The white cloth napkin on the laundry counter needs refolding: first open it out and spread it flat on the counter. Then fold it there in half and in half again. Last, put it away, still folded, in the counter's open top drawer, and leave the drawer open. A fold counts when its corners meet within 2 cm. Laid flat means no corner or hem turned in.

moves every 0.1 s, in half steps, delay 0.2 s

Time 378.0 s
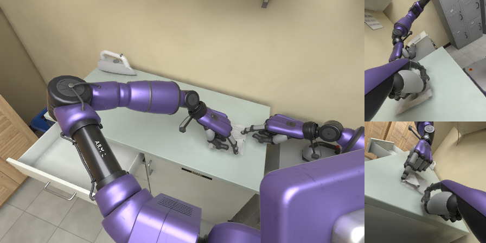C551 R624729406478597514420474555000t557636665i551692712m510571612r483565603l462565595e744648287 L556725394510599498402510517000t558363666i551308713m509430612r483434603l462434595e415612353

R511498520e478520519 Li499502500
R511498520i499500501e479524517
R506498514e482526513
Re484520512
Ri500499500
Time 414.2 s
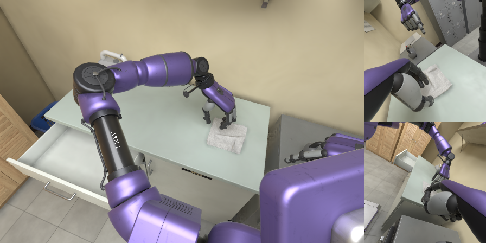C551 R648685339491599506418489557000t557637665i550693713m510571612r483565603l462565595e773616236 L556708419500600499406501533050t526456717i537380719m507380719r478379713l451376691e432606363

R502478478497500497500 L499508498
R502480478497498497500 L499506496
R502480478497498497500 L499506498
R502480480497500497500 L499506498
R501482482497500497500 L499506498
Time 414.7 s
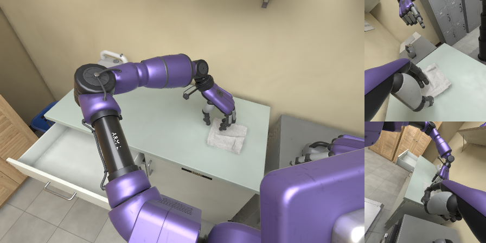C551 R649680333493600505418492557000t557636665i550693713m510571612r483565603l462565595e773613232 L556710419500600500406501533050t526456717i537380719m507380719r478379713l451376691e433607363

R501484484497500497500 L499506498
R501486488 L499504498
R500492492
hold
hold
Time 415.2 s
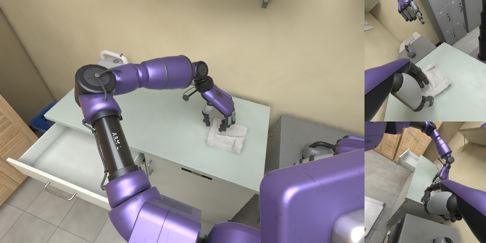C551 R650676329495600504418494557000t557636665i550693713m510571612r483565603l462565595e773611230 L556712419500600500406501533050t526456717i537380719m507380719r478379713l451376691e433608364

hold
L501514498
L501528498
L501532498
L498524499
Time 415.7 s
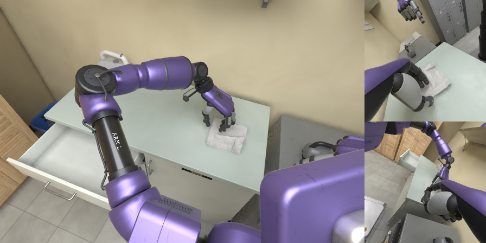C551 R650676329495600503418494557000t557636665i550693713m510571612r483565603l462565595e773611230 L556714419501600500406501533050t526456717i537380719m507380719r478379713l451376691e433609364

L499514498
L499508496
hold
L499500498
hold
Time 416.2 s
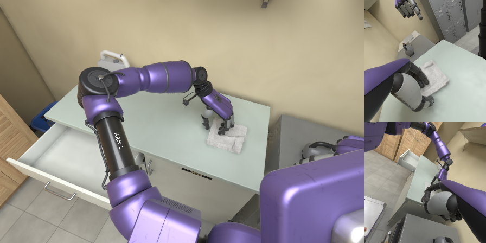C551 R650676329495600503418494557000t557636665i550693713m510571612r483565603l462565595e773611230 L556720419500600499406501533050t526456717i537380719m507380719r478379713l451376691e434611365

hold
Lt500495500i500504500m500505500r500505500l500505500
hold
Lt500495500i500504500m500505500r500505500l501505500
Lt500496500i500504500m500505500r500505500l501505500
Lt500496500i500504500m500505500r500505500l500505500
Lt500496500i500504500m500505500r500505500l500505500
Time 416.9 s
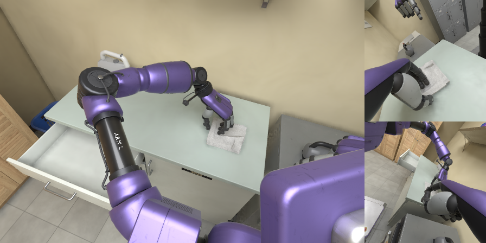C551 R650676329495600503418494557000t557636665i550693713m510571612r483565603l462565595e773611230 L556720419501600500406501533041t526452718i537384719m507385719r478384713l452381691e433612365

Lt500496500i500504500m500505500r500505500l500505500
Lt500496500i500504500m500505500r500505500l500505500
Lt500496500i500505500m500505500r500505500l500505500
Lt500496500i500505500m500505500r500505500l500505500
Lt500496500i500505500m500505500r500505500l500505500
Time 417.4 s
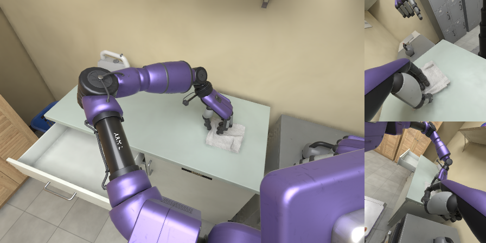C551 R650676329495600503418494557000t557636665i550693713m510571612r483565603l462565595e773611230 L556720419501600500406501533027t527445718i537390719m507393719r478392713l452389691e433612365

Lt499496500i500505500m500505500r500505500l500505500
Lt499496500i500505500m500505500r500505500l500505500
Lt500496500i500505500m500505500r500505500l500505500
Lt500495500i500505500m500505500r500505500l500505500
Lt500495500i500505500m500505500r500505500l501505500
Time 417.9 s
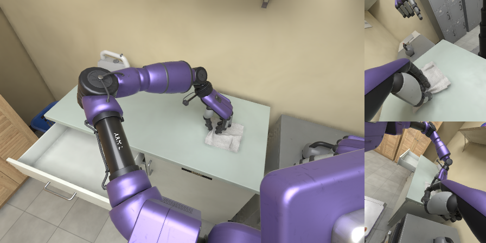C551 R650676329495600503418494557000t557636665i550693713m510571612r483565603l462565595e773611230 L556720419501600500406501533014t526439718i537398719m507401719r478400713l451397691e433612365

Lt500495500i500505500m500505500r500505500l501505500
Lt500495500i500506500m500505500r500505500l500505500
Lt500495500i500506500m500506500r500505500l500505500
Lt500494500i500507500
Lt500493499i500507499
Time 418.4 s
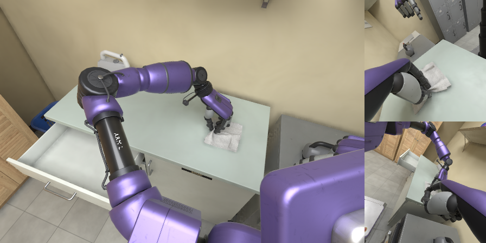C551 R650676329495600503418494557000t557636665i550693713m510571612r483565603l462565595e773611230 L556720419501600500406501533000t526433718i537405720m507408720r478408713l452405691e433611365

Lt501487496i499509497m500504498
Lt502476492i498514495m500506497
Lt503468489i498518493m501508496
Lt503469489
hold
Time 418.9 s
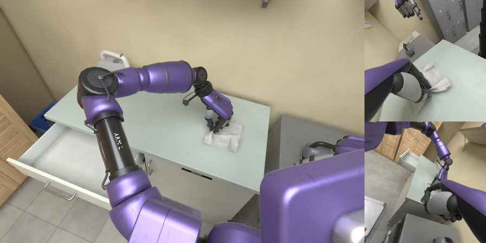C551 R650676329495600503418494557000t557636665i550693713m510571612r483565603l462565595e773611230 L556720419501600500406501533000t526432719i537407721m507412720r478412713l452409691e433611365

Li498519493
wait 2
L503482497
L505464495
L510444493
L515436490
L519434491
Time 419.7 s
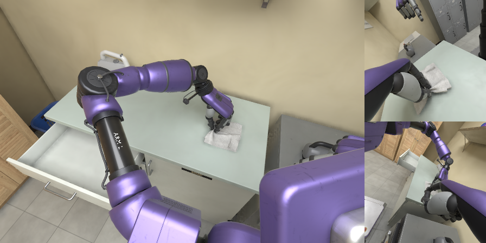C551 R650676329495600503418494557000t557636665i550693713m510571612r483565603l462565595e773611230 L557716419501600500406501533000t526431719i537407721m507412720r478412713l452409691e433610364

L524440490
L529442487e546476515
L532444484
L534442483
L532444482
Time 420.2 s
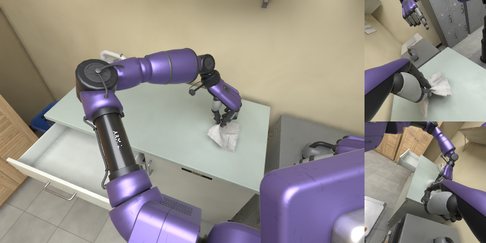C551 R650676329495600503418494557000t557636665i550693713m510571612r483565603l462565595e773610230 L562700416501600500406501533000t526431719i537407721m507412720r478412713l452409691e436602363

L523442484
L513440483
L504440485
L498444485
L495454488
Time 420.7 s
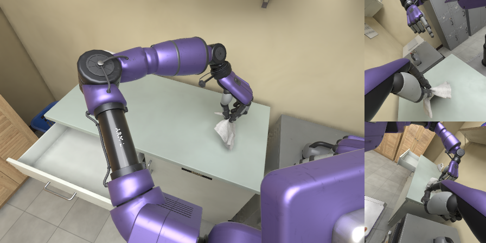C551 R650676329495600503418494557000t557636665i550693713m510571612r483565603l462565595e773610230 L570685412500600500406500533000t526431719i537407721m507412720r478412713l452409691e440594362

L496464491
L498480493
hold
hold
hold
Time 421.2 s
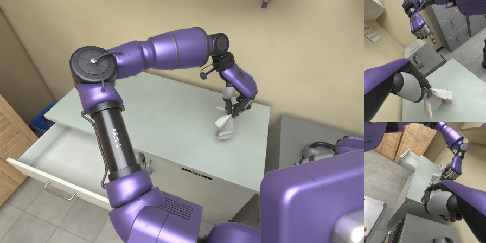C551 R650676329495600503418494557000t557636665i550693713m510571612r483565603l462565595e773610230 L569674410501600500406501533000t526431719i537407721m507412720r478412713l452409691e438590359

hold
hold
hold
hold
hold
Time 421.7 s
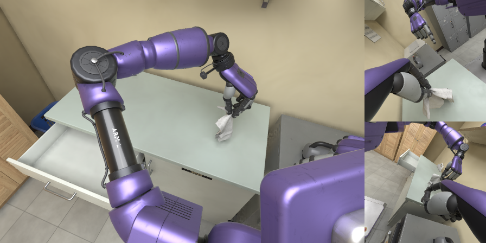C551 R650676329495600503418494557000t557636665i550693713m510571612r483565603l462565595e773610230 L569674410501600500406501533000t526431719i537407721m507412720r478412713l452409691e439590359

hold
hold
hold
hold
hold
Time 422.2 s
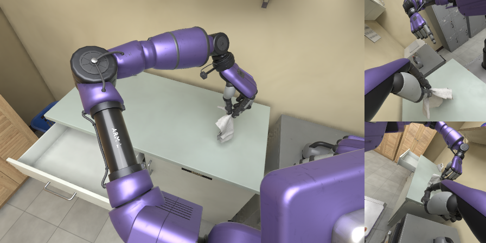C551 R650676329495600503418494557000t557636665i550693713m510571612r483565603l462565595e773610230 L569674410501600500406501533000t526431719i537407721m507412720r478412713l452409691e439590359

hold
hold
hold
hold
hold
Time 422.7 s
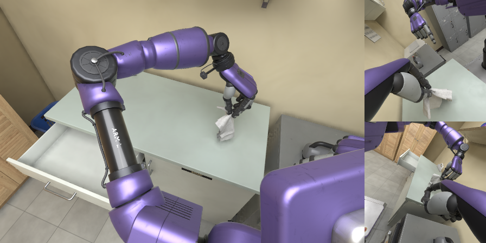C551 R650676329495600503418494557000t557636665i550693713m510571612r483565603l462565595e773610230 L569674410501600500406501533000t526431719i537407721m507412720r478412713l452409691e439590359

hold
hold
hold
hold
hold
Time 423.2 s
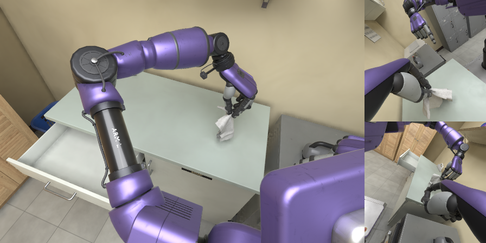C551 R650676329495600503418494557000t557636665i550693713m510571612r483565603l462565595e773610230 L569674410501600500406501533000t526431719i537407721m507412720r478412713l452409691e439590359

hold
hold
hold
hold
hold
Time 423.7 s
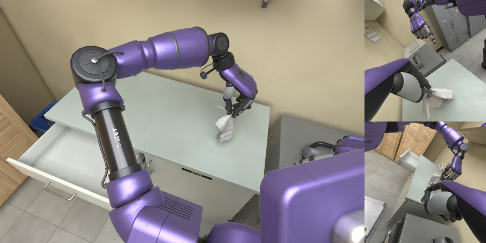C551 R650676329495600503418494557000t557637665i550693713m510571612r483565603l462565595e773610230 L569674410501600500406501533000t526431719i537407721m507412720r478412713l452409691e439590359

hold
hold
hold
hold
hold
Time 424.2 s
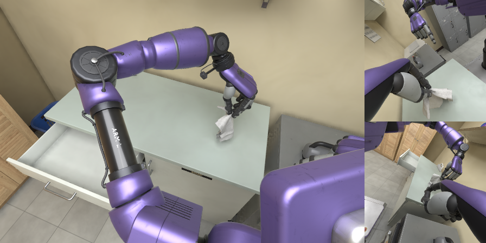C551 R650676329495600503418494557000t557637665i550693713m510571612r483565603l462565595e773610230 L569674410501600500406501533000t526431719i537407721m507412720r478412713l452409691e439590359

hold
hold
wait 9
L473496501500490500500
L445494503500480500500
L422492505501474498500
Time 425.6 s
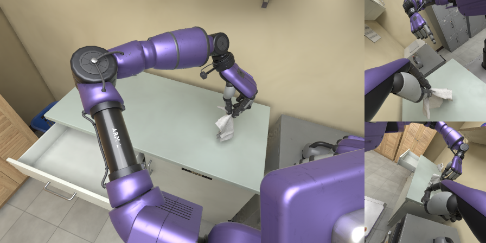C551 R650676329495600503418494557000t557637665i550693713m510571612r483565603l462565595e773610230 L569674410500600500405501533000t526431719i537407721m507412720r478412713l452409691e439590359

L409492507501470498500
L406492508500468500500
L406492508499468502500
L406492508499468502500
L404492508499468502500e459506463
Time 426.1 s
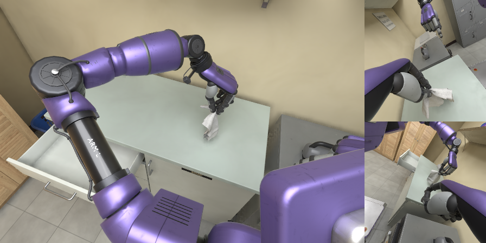C551 R650676329495600503418494557000t557636665i550693713m510571612r483565603l462565595e773611230 L547673413502600500400502505000t526431719i537407721m507412720r478412713l452409691e418592347

L403492505499468504500
L406492502498468506500
L405494498498468506500
L406494494498468506500
L406494488498468506500
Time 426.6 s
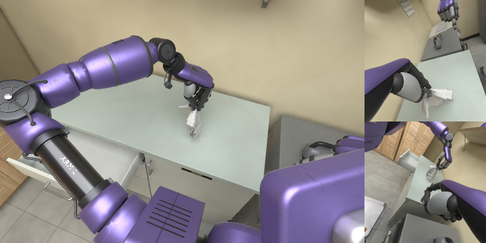C551 R650676329495600503418494557000t557637665i550693713m510571612r483565603l462565595e773611230 L522672415503600500404503473000t526431719i537407721m507412720r478412713l452409691e397598329

L404496485498468508500
L405496483497468510500
L403496483497468510500
L404496481495470509500
L406498479493470509500
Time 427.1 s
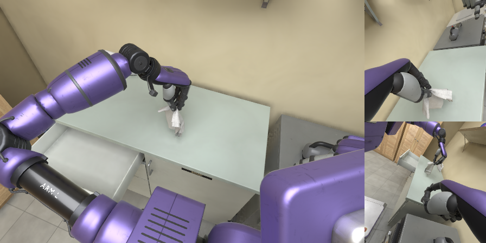C551 R650676329495600503418494557000t557636665i550693713m510571612r483565603l462565595e773611230 L498672413504600502418505443000t525431719i537407721m507411720r478412713l452409691e380619313

L406500479493470510500
L409500478493472510500
L409498478493472510500e496506491
L409498478490472512500e493480490
L412496479490472512500e495474496
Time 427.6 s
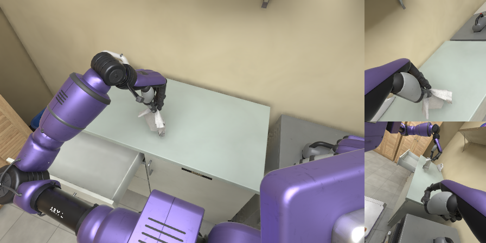C551 R650676329495600503418494557000t557636665i550693713m510571612r483565603l462565595e773611230 L474672410506600504441507419000t525431719i537407721m507411720r478412713l452409691e376662307

L413494483492470512500
L411496483490470512500
L409494482491470510500
L409494482493468509500
L410496479493468509500
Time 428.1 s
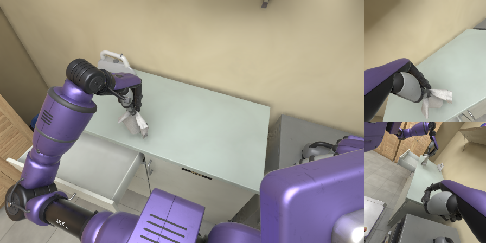C551 R650676329495600503418494557000t557636665i550693713m510571612r483565603l462565595e773611230 L449672406504600503469504405000t525431719i537407721m507411720r478412713l452409691e378680301

L409498476493468509500
L407496475496468507500
L407496475496468507500
L408498474494466507500e487478488
L408498474494466507500
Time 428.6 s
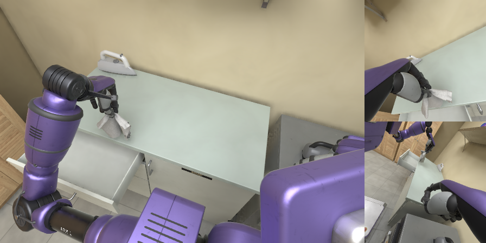C551 R650676329495600503418494557000t557636665i550693713m510571612r483565603l462565595e773611230 L424672401504600503500503400000t525431719i537408721m507411720r478412713l452409691e381690296

L406498473494468507500
L406498473494468507500
L406498473496466507500
L406498473496466507500e485478485
L408498474496466505500e478468475
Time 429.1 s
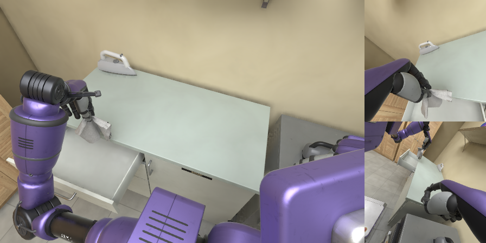C551 R650676329495600503418494557000t557637665i550693713m510571612r483565603l462565595e773611230 L399673395503600502532501405000t525431719i537408721m507411720r478412713l452409691e381695291

L406498473496466505500e475460472
L406500471496466507500e475460472
L409504476496468505500e481466480
L412510481496468505500e487476488
L414520488498470506500e492482491
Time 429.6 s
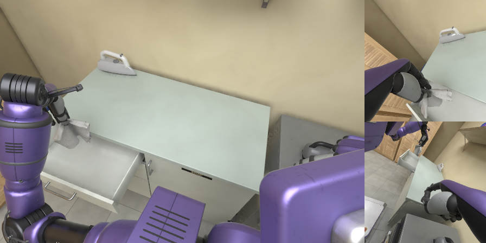C551 R650676329495600503418494557000t557637665i550693713m510571612r483565603l462565595e773611230 L375674389502600501560500420000t524431719i537408721m507411720r478412713l452409691e378693283

L419530493498472506500
L425542501498474506500
L428550511498476506500
L429558515498478506500
L431560516500480506500e497496495
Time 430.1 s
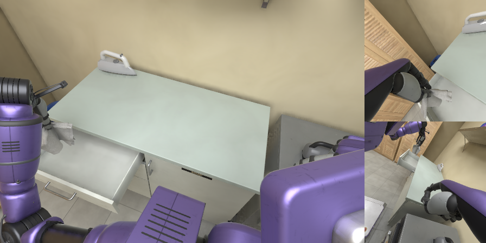C551 R650676329495600503418494557000t557636665i550693713m510571612r483565603l462565595e773610230 L353683388502600500579498438000t524431719i537408721m507411720r478412713l452409691e378694279

L436564513502480507500e498500493
L442566513503482505500e501504496
L451572511503484505500e504510495
L458574509502486507500
L470572504502490507500
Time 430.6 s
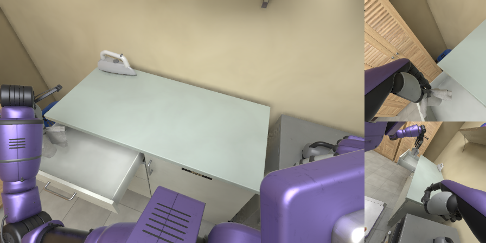C551 R650676329495600503418494557000t557636665i550693713m510571612r483565603l462565595e773611230 L336701393502600499588498453000t524431719i537408721m507411720r478412713l452409691e378696277

L483566501505494505500
L490556499503496503500
L492548498e503506497
L494528498501498502500
hold
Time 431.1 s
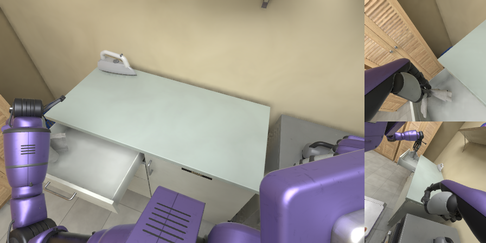C551 R650676329495600503418494557000t557636665i550693713m510571612r483565603l462565595e773611230 L330719395500600500591500460000t524431719i537408721m507411720r478412713l452409691e381703273

hold
L501496498
hold
hold
hold
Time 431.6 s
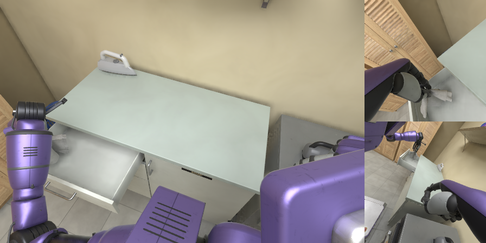C551 R650676329495600503418494557000t557636665i550693713m510571612r483565603l462565595e773611230 L330722395499600500592501460000t524431719i537408721m507411720r478412713l452409691e381704271

L501498498
hold
hold
hold
hold
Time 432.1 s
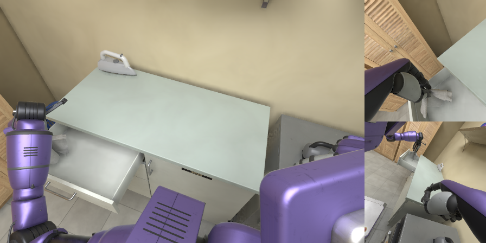C551 R650676329495600503418494557000t557636665i550693713m510571612r483565603l462565595e773611230 L330722395499600500592501460000t524431719i537408721m507411720r478412713l452409691e381704271

hold
hold
hold
hold
hold
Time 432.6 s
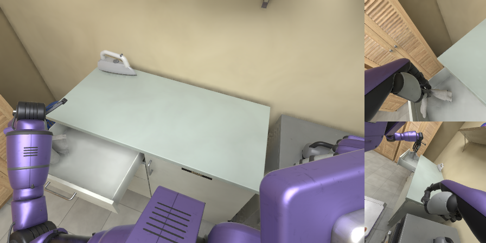C551 R650676329495600503418494557000t557636665i550693713m510571612r483565603l462565595e773611230 L330722395499600500592501460000t524431719i537408721m507411720r478412713l452409691e381704271

hold
hold
hold
hold
hold
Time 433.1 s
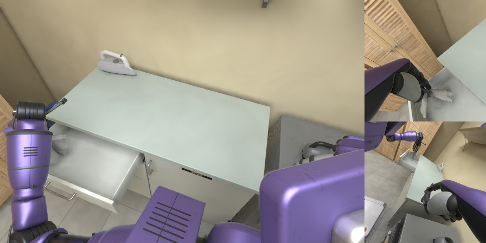C551 R650676329495600503418494557000t557636665i550693713m510571612r483565603l462565595e773611230 L330722395499600500592501460000t524431719i537408721m507411720r478412713l452409691e381704271

L502500509500488500500
L503500518500478500500
L506500523500472500500
L510500517500472500500
L518502501500480500500
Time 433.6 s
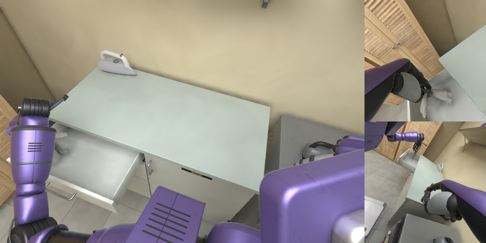C551 R650676329495600503418494557000t557636665i550693713m510571612r483565603l462565595e773611230 L331722398500600500596500471000t524431719i537408721m507410720r478412713l452409691e381702275

L530508484500490500500
L537512471500498500500e504508495
L539514465e503510488
L539514465
L539516465
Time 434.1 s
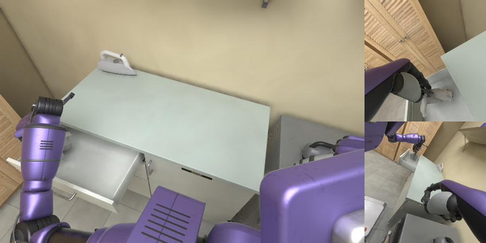C551 R650676329495600503418494557000t557636665i550693713m510571612r483565603l462565595e773611230 L338724395498600501599502484000t524431718i537408721m507410720r478412713l452409691e382703277

L538516467
L541518466
L544518471497504497500e504506493
L546518478498508501500
L549518481498510501500
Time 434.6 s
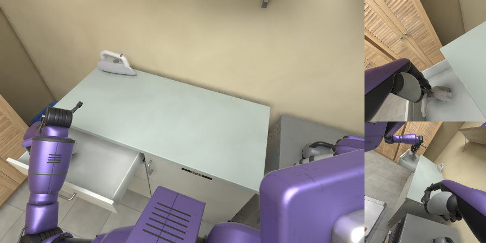C551 R650676329495600503418495557000t557636665i550693713m510571612r483565603l462565595e773611230 L348729386498600502599503484000t524431718i537408721m507410720r478412713l452409691e385711269

L549520481498510501500
L549520481499510502500
L547520480499510502500e503506490
L543518481500508500500e501502496
L535514485498506499500
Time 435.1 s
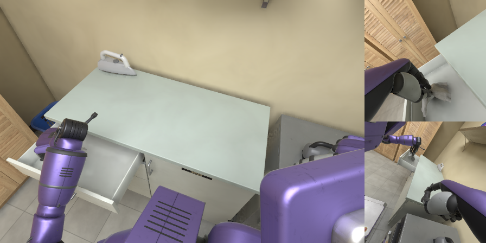C551 R650676329495600503418495557000t557636665i550693713m510571612r483565603l462565595e773610230 L361733381492600503597509476000t524431718i537408721m507410720r478412713l452409691e389716260

L521508491499504498500
hold
hold
L498500499
hold
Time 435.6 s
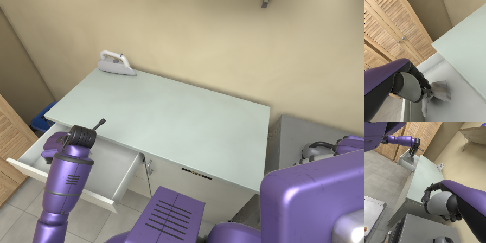C551 R650676329495600503418494557000t557636665i550693713m510571612r483565603l462565595e773611230 L367736378490599503596510472000t524431718i537408721m507410720r478412713l452409691e390718254

hold
hold
L510512495499502502500
L519528493501504504500
L526540491503504505500
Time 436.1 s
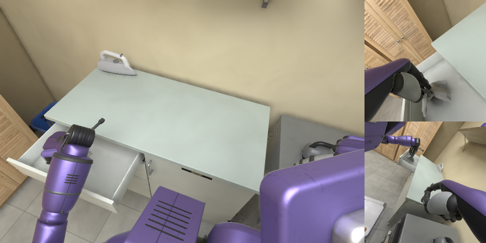C551 R650676329495600503418494557000t557636665i550693713m510571612r483565603l462565595e773611230 L367736379491600503596509472000t524431718i537408721m507410720r478412713l452409691e390718255

L530544490503504505500e507508490
L533544487503504505500e507506491
L535540487503502505500e505508495
L537538488503502505500e506508500
L537538486501502502500
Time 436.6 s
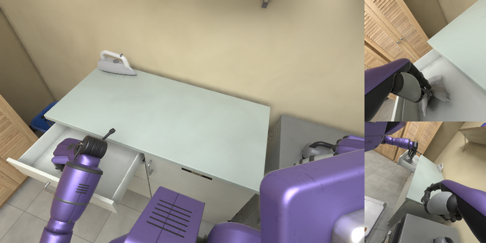C551 R650676329495600503418494557000t557636665i550693713m510571612r483565603l462565595e773610230 L375747376485599505594515469000t524431718i537408721m507410720r478412713l452409691e393721248

L537538486501502502500
L537538486501502502500
L539534486501502502500
L537530488e502506513
L531524488500502500500e501504519
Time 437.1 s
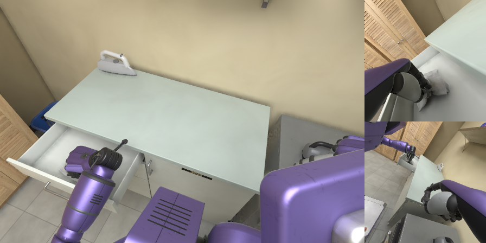C551 R650676329495600503418494557000t557636665i550693713m510571612r483565603l462565595e773610230 L385757373479598507592522468000t524431718i537408721m507410720r478412713l452409691e396724241

L522518490e502508521
L512510493e501508525
L503502497
hold
hold
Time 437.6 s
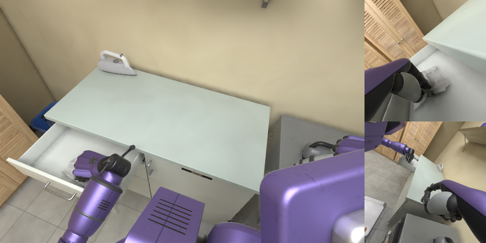C551 R650676329495600503418494557000t557636665i550693713m510571612r483565603l462565595e773611230 L391762371478597508591524467000t524431718i537408721m507410720r478412713l452409691e398725239

L503500497t505471489i498518493l500499500
L505500495t504484493i499507496m500500497r500492501l499492501
L507500496t503508499i500488500m499481501r500485500l498483501
L507498496499500498500t503521499i500483498m500475499r500466502l500473500
L505498495t502529501i500478500m500480500r500475500l501483499
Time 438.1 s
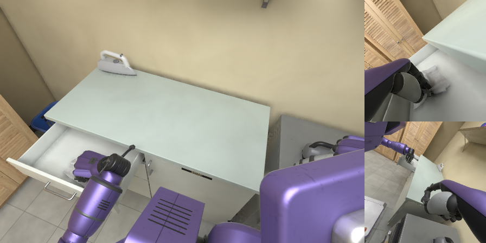C551 R650676329495600503418494557000t557636665i550693713m510571612r483565603l462565595e773611230 L392762371479597508592523467000t524430717i537406721m507408719r478407713l451404692e398726239

L505498497t500520501i500484499m500486499r500488499l502488499
L505500495t499508500i500489500m500493500r500498498l500492500
L507500496499500498500
L507500496i500498500l500497500
L505500495t500502501
